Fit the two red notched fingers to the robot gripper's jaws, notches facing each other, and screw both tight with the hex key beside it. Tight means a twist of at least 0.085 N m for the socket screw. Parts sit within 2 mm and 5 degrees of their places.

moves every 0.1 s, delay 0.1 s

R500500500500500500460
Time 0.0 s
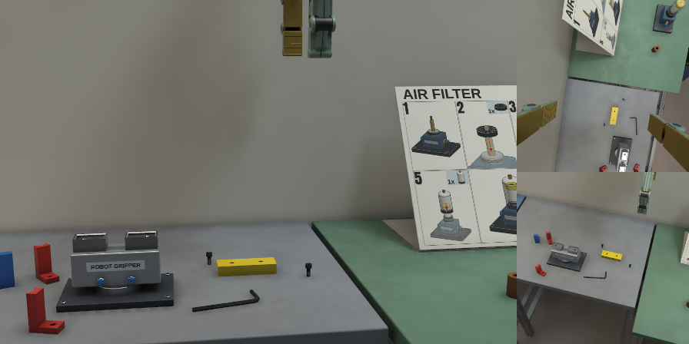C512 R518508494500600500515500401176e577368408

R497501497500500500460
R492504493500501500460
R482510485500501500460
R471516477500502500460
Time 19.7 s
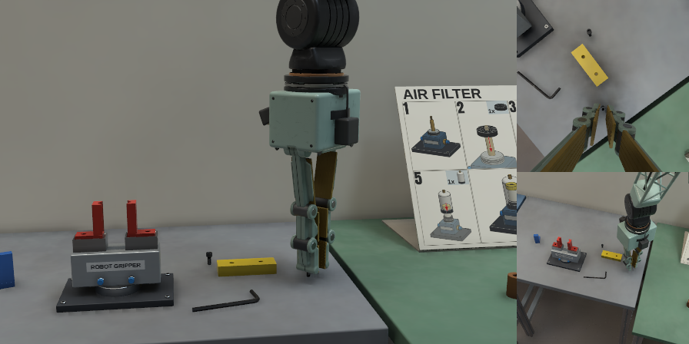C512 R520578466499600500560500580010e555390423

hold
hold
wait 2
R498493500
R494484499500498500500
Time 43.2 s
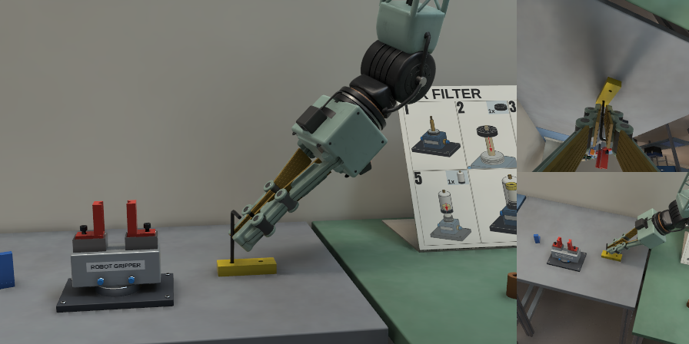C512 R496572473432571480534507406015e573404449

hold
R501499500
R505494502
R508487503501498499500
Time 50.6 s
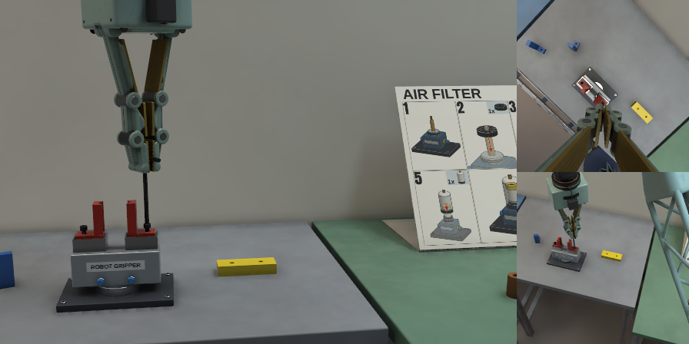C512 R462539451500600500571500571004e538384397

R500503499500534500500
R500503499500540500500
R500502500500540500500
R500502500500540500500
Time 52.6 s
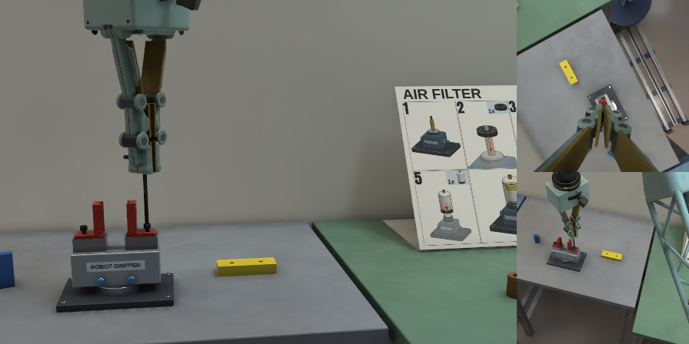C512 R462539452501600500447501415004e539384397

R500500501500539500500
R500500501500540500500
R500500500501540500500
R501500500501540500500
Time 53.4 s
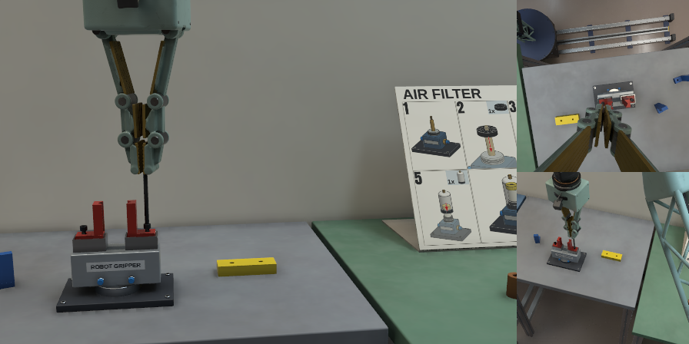C512 R462539452501600499402501520004e539384397

R500501501500540500500
R500501501500540500500
R500501501500540500500
R500500500501539500500
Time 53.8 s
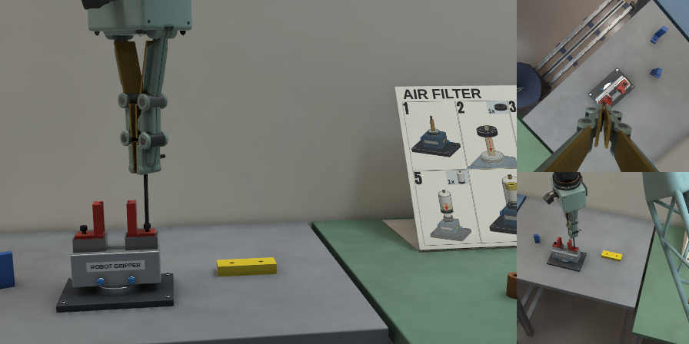C512 R462539452500600499431501573004e539384397

R500500500501539500500
R500500500501540500500
R500501501500540500500
R500501500500540500500
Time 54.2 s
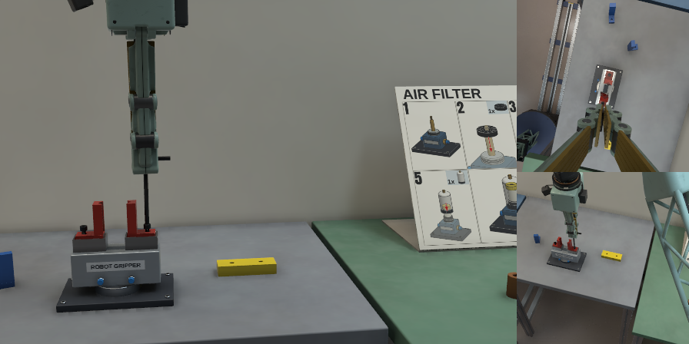C512 R462539452500600500485500599004e539384397

R500500500500540500500
R500500500501537500500
R500500500501522500500
R500500500500507500500
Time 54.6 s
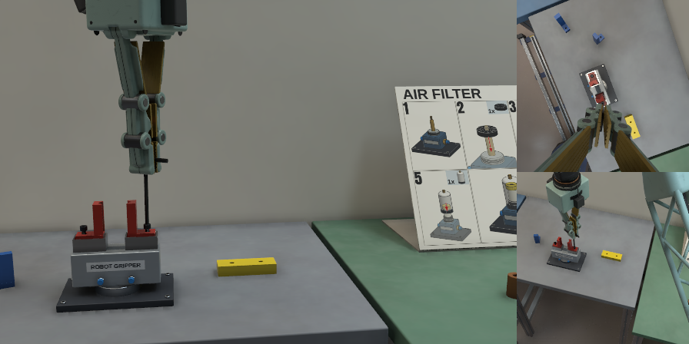C512 R462539451500600500541500591004e539384397

R500500500500501500500
hold
hold
R500497500501496500500
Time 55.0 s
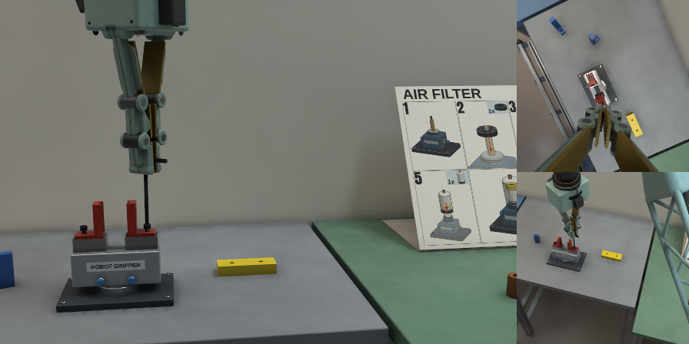C512 R462539451500600500542500591004e539384397

R499494500500490500500
R499493500500478500500
R500497500500466500500
R500500499500461500500
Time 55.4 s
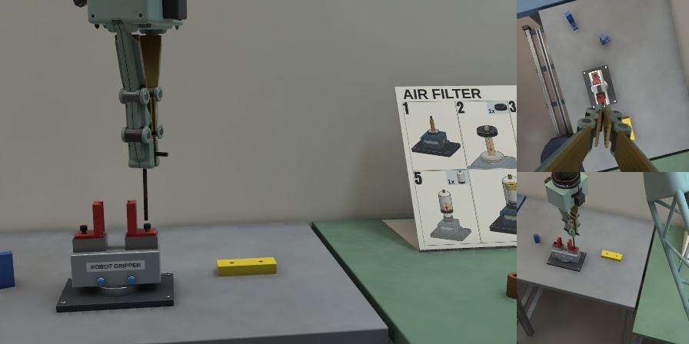C512 R462537452500600500519500598004e539383396

R500500500500460500500
R500500500500460500500
R500500500499460500500
R500500501499460500500
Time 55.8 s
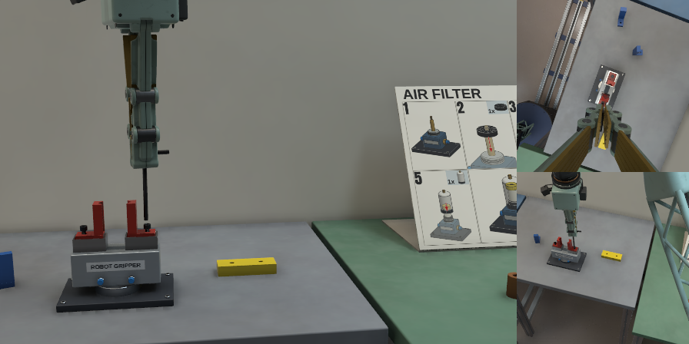C512 R462537451500600500459500591004e539383396

R500500501500460500500
R500500500500460500500
R500501500500460500500
R500501500500459500500
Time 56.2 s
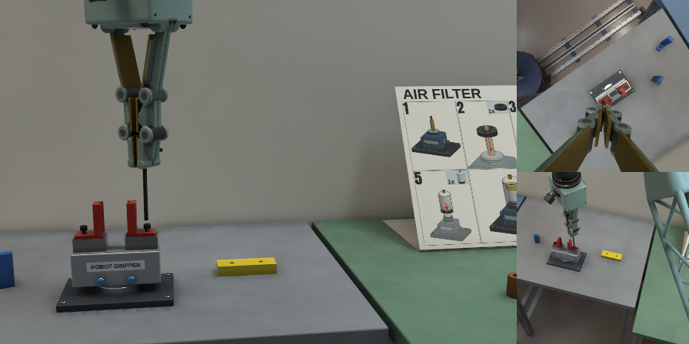C512 R462537452500600499410501544004e539384396

R500500500500459500500
R499499500500460500500
R499500500500460500500
R500500499500460500500
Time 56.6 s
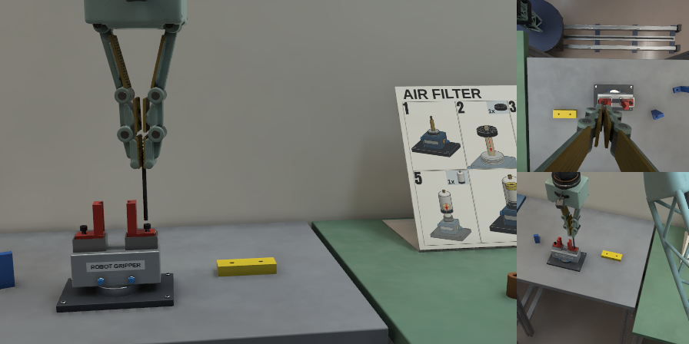C512 R461537452501600499400500491004e539384396

R500500499500460500500
R500500500500459500500
R500501500500459500500
R500500499500460500500
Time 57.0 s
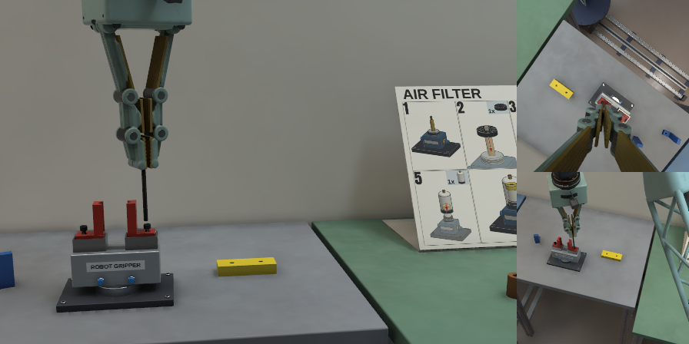C512 R461538452501600500424500435004e539384396

R500499499500460500500
R500499500500460500500
R500500500500459500500
R501501499500459500500
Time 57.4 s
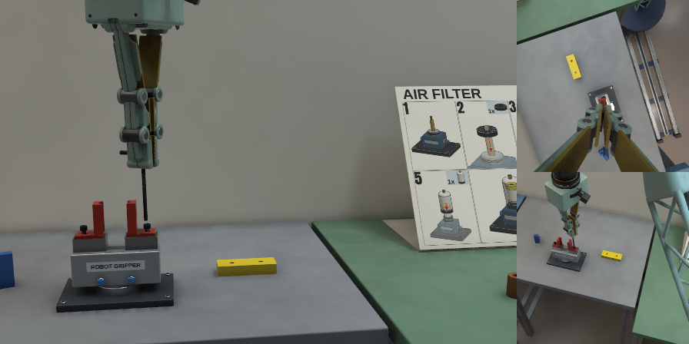C512 R461537451501600500476500403004e539383396

R501501499500460500500
R500500500500460500500
R500499501500460500500
R500499501500460500500
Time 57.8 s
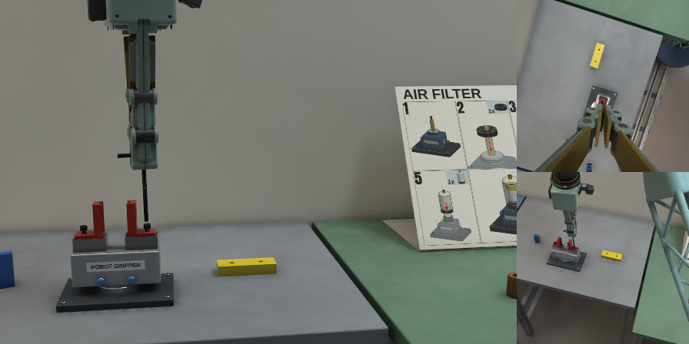C512 R461538451500600501537500407004e539383396

R500499500500459500500
R500500499500459500500
R500500499500460500500
R501500500500460500500
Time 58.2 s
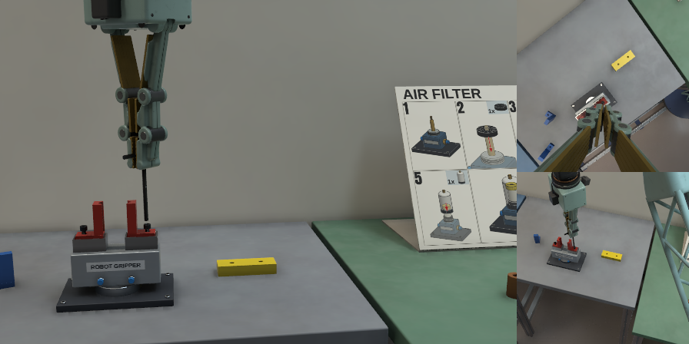C512 R461537451500600501588500452004e539383396

R501500500500460500500
R500501500500460500500
R500502500500464500500
R500505500500479500500
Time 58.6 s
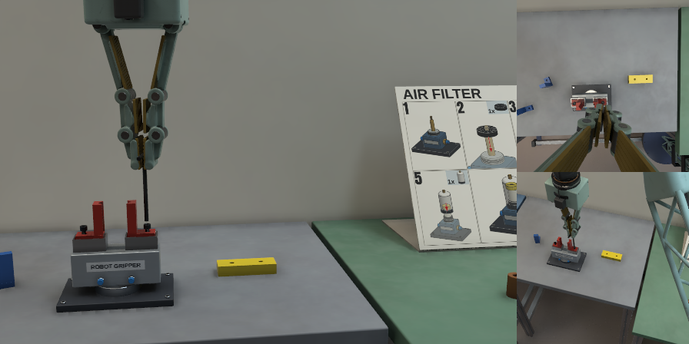C512 R462538451500600501600500509004e539383396

R500506500500492500500
hold
hold
hold
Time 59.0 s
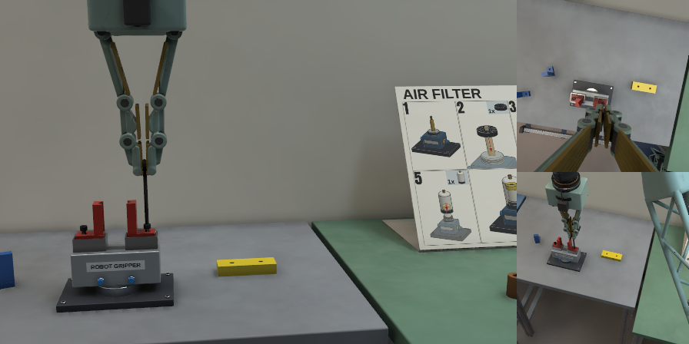C512 R462540451500600501599500517004e539384396

R499499500499517500500
R499499500499534500500
R499500500500540500500
R500500499500539501500
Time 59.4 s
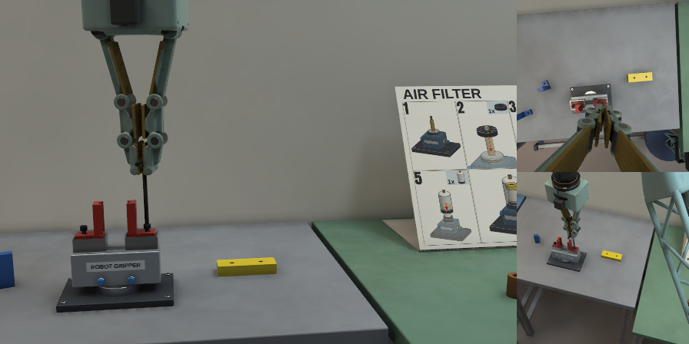C512 R462539451501600500599500484004e538384397

R500500499500539501500
R500500500500540501500
R499500500499540500500
R499500500499539500500
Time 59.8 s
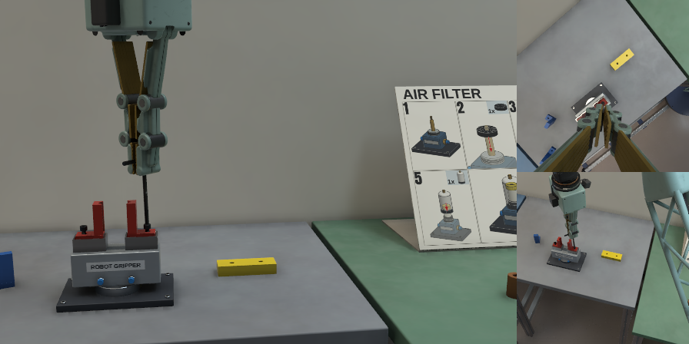C512 R461539451500600501566501425004e538384396

R499500500500539500500
R500501500500540500500
R500501500500540501500
R500500500500539501500
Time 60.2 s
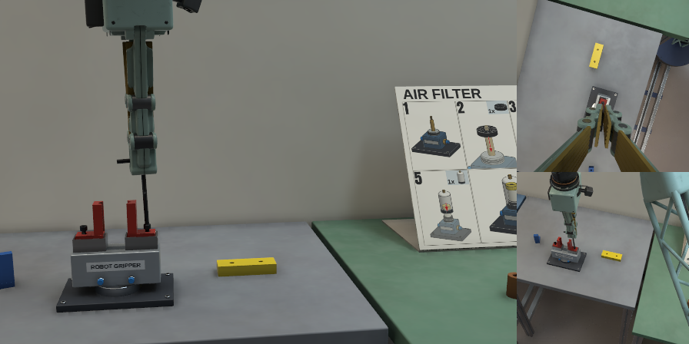C512 R461539451501600501519501402004e538385396

R500500500500539501500
R499500501499539500500
R500500501499540500500
R500500501500539500500
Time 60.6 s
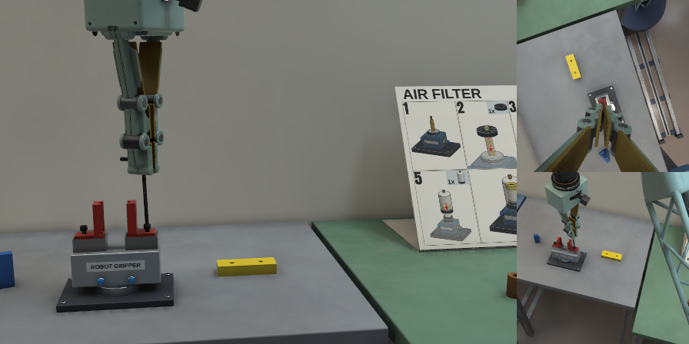C512 R461540452501600500461501408004e538384397

R501500500501539501500
R500500500500539501500
R500500501500539500500
R499500501499539500500
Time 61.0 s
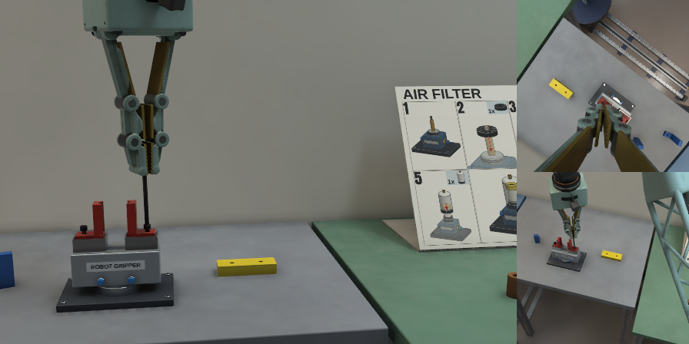C512 R462540452501600500416501446004e538384397

R500500501500539500500
R500501501501539501500
R500500500501539501500
R500500500500540501500
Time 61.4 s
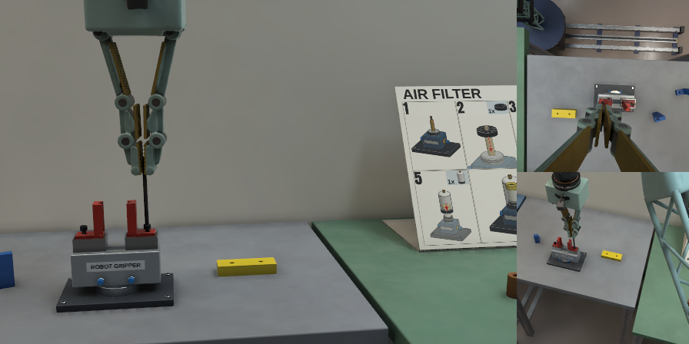C512 R462540452501600499400501503004e538385397

R500500500500540500500
R500500500500539500500
R500500500500539500500
R500500500501540501500
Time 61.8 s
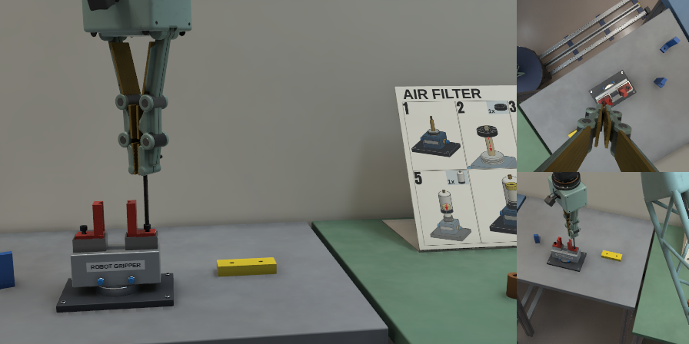C512 R462540452501600499420501560004e538385397

R500500500500540501500
R499500500500539501500
R499500500500539501500
R500500500501540501500
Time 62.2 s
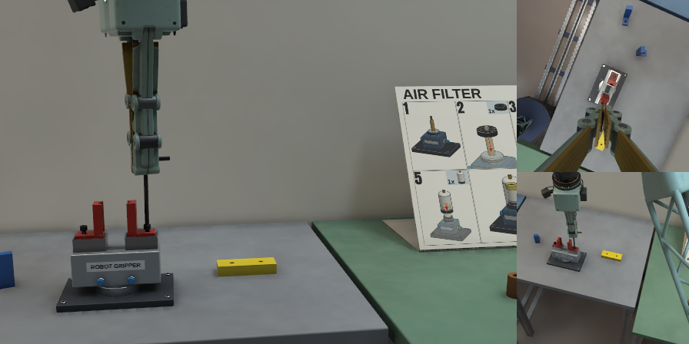C512 R462540452501600499468501595004e538385397

R500500500501540501500
R500501500500539500500
R500501500500537500500
R499498500500521500500
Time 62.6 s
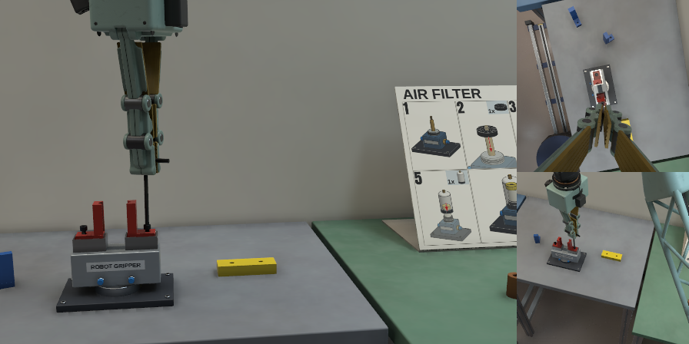C512 R462540452500600499527501596004e538385397

R500495500501500501500
R500494500500480501500
R500496499500466500500
R500499500500461500500
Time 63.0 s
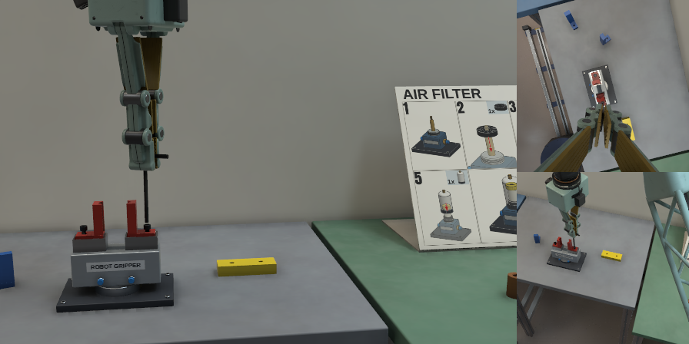C512 R462538452499600500519500598004e539384397

R500500500500460500500
R500500501500460500500
R499500501500460500500
R499500501500460499500
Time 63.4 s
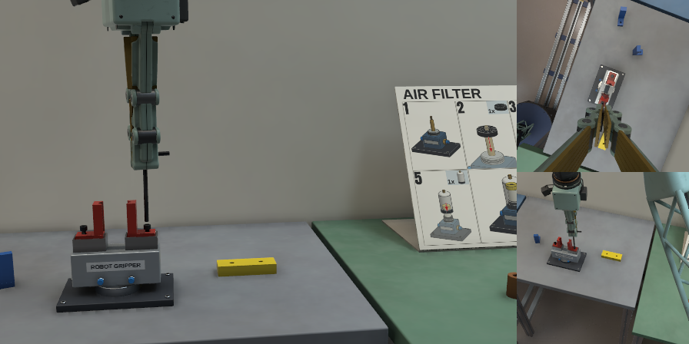C512 R462538452500600500459500591004e539384396

R500500500500460500500
R500500499500460500500
R500499500500460500500
R499499500500460500500
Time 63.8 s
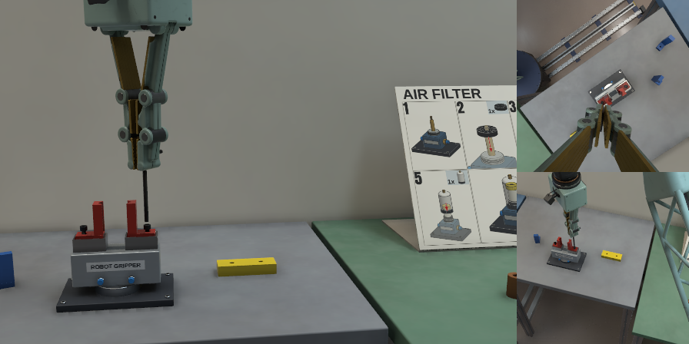C512 R462538452500600500414500551004e539384396

R500500500499460500500
R500500500500459500500
R500500500500459500500
R500500499500460500500
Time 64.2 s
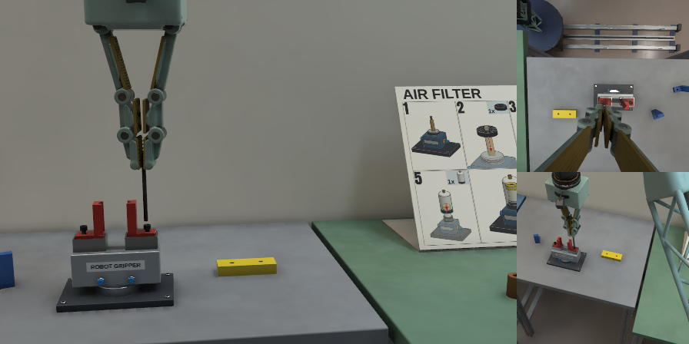C512 R461538452500600500400500491004e539384397

R499500500500460500500
R499500500500460500500
R499500499500459499500
R500500499500459500500
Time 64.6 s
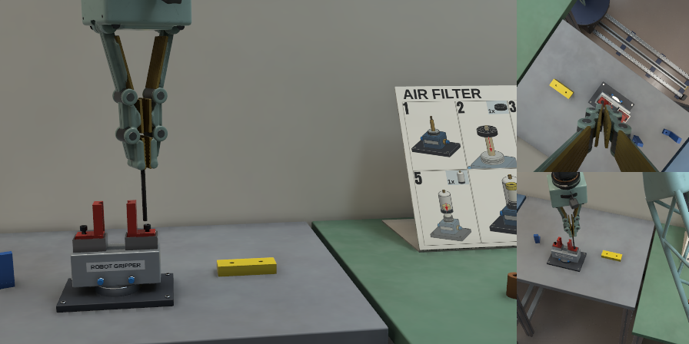C512 R461538452501600500424500435004e539384397

R500500500500460500500
R501499500500460500500
R501500499500460500500
R501500499500460500500
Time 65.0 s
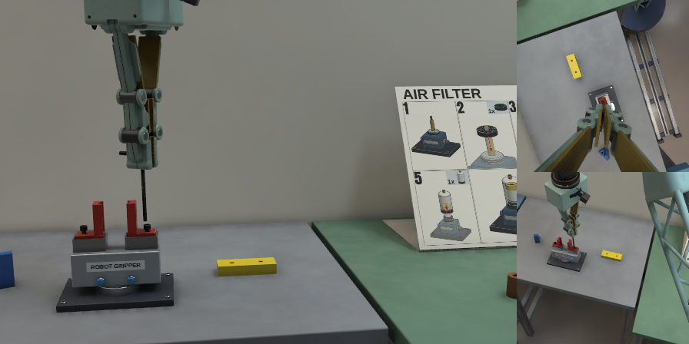C512 R461538452501600500476501403004e539384396

R500500500500459500500
R500500500500459500500
R500500500500460500500
R500500500500460500500
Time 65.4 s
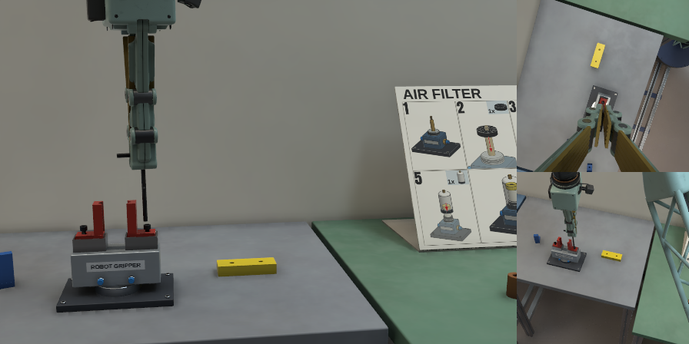C512 R461538451500600501537501407004e539384396

R500500500500460500500
R500500500500460500500
R501500500500459500500
R501500500500459500500
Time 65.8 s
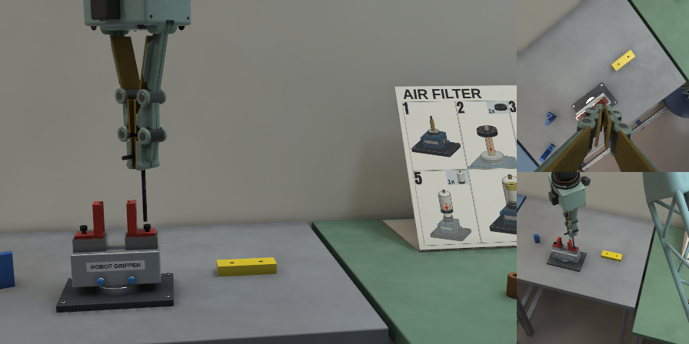C512 R461538451500600501584500445004e539384396

R500501500500460500500
R500502500500460500500
R500503501500463500500
R500504501500477500500
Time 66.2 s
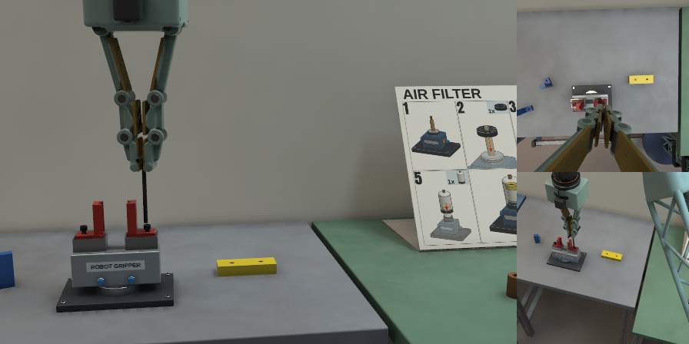C512 R462539451500600501600500510004e539384396

R500505500500492500500
R500504500
R499502500500500500500
hold
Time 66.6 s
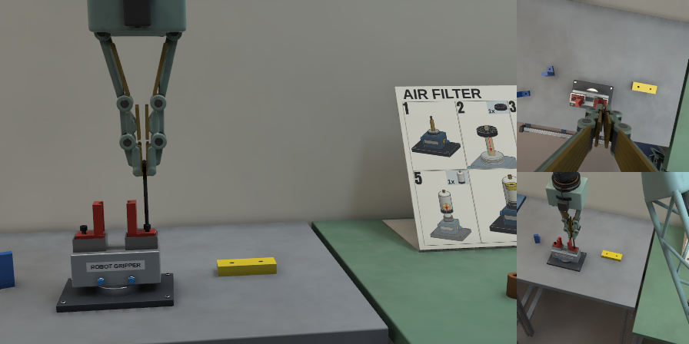C512 R462540451500600501599500517004e538384397

hold
R500501500500517501500
R500501500500534501500
R500501500500540501500
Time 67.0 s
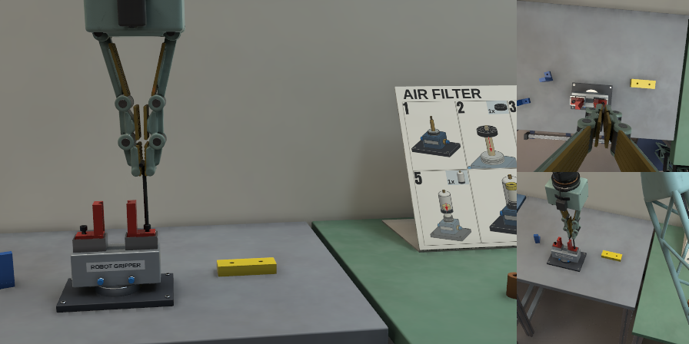C512 R461540451500600500600500500004e538385397

R500500500500539500500
R500500500500539500500
R500500500500540500500
R500500500500540500500
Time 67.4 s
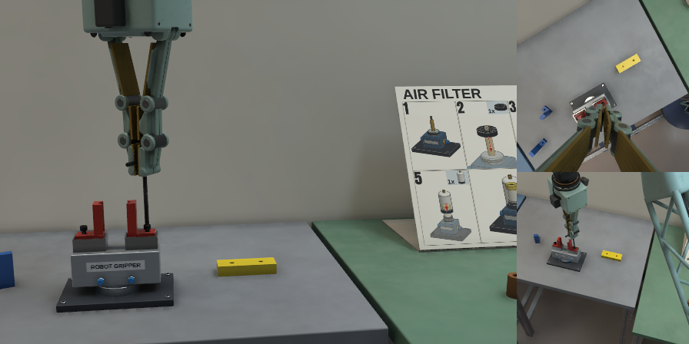C512 R462540451500600501582500443004e538385397

R500500500500539500500
R500500500500539500500
R500499500500539501500
R500499500500539501500
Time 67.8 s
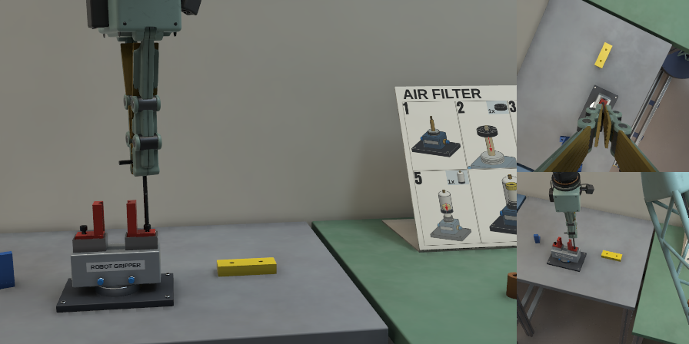C512 R462540452501600501535500406004e538385397

R500499500500539500500
R500499500500539500500
R500499500500539500500
R500500500500540500500
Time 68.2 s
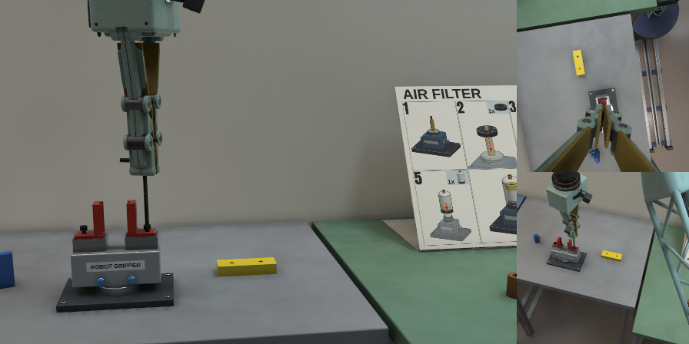C512 R462540452501600500477501403004e538384397

R499500500500540500500
R500500500500540500500
R500500500500539501500
R500500500500539501500
